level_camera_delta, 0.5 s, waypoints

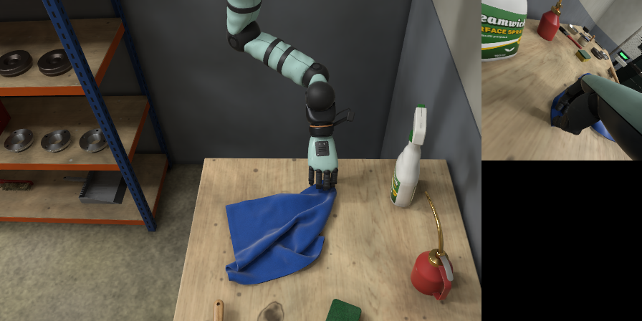R 145 982 779, -1 100 -1, 1 -1 -100, 11, tips 15 33 125, 22 59 125, 5 60 125, -12 60 122, -31 60 110. Base. Camera 1004, -7 75 66, 100 10 0

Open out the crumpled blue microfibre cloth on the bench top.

R459450479500496500501t500500499i500501500m500500500r500502500l500500500 B500500500
